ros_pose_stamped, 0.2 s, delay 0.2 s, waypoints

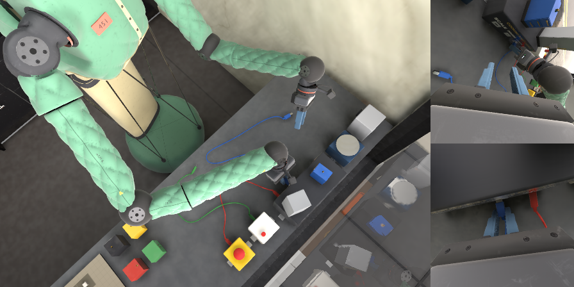R 849 -136 44, 33 -12 -94, -34 -94 0, 15. L 813 54 177, 17 -65 -74, -10 -76 65, 36. Base. Camera 825 -440 1336, -22 24 -95, 89 44 -9
right_pose: {position: {x: 0.8490, y: -0.1361, z: 0.0445}, orientation: {x: 0.969, y: -0.170, z: 0.176, w: 0.031}}
right_gripper: {position: 0.0148}
left_pose: {position: {x: 0.8126, y: 0.0537, z: 0.1768}, orientation: {x: 0.932, y: -0.017, z: 0.098, w: 0.348}}
left_gripper: {position: 0.0358}
base: {forward: 0.0000, left: 0.0000, turn_left: 0.000}

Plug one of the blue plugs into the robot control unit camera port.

right_pose: {position: {x: 0.8579, y: -0.1406, z: 0.0445}, orientation: {x: 0.970, y: -0.171, z: 0.172, w: 0.028}}
right_gripper: {position: 0.0000}
left_pose: {position: {x: 0.8126, y: 0.0538, z: 0.1767}, orientation: {x: 0.931, y: -0.012, z: 0.093, w: 0.352}}
base: {forward: 0.0000, left: -0.0001, turn_left: -0.001}
